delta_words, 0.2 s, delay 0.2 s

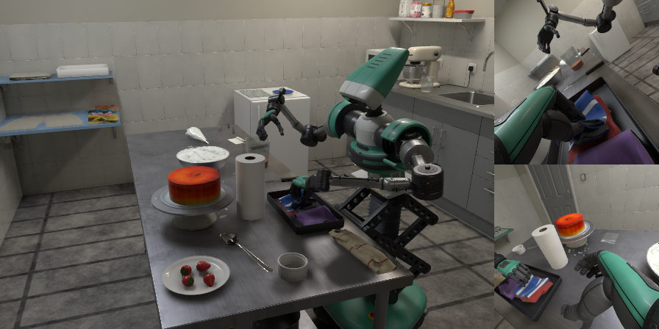R 110 526 1851, 34 64 -69, -90 -1 -44, 66, tips 15 6 124, 21 88 125, 4 87 125, -12 88 122, -28 89 109. L 210 696 1538, -13 92 36, 30 38 -87, 0, tips 14 -39 125, 23 -51 126, 4 -52 125, -12 -51 122, -29 -54 110. Base. Camera 1594, 0 34 94, 100 1 0

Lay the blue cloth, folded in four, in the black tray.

R right 0 close 1t500499500i500500500r500500500l500500500 L down 1 tipaway 5 tipleft 2 open 33t501516499i498480499m500482501r500480500l501481499 B500500500
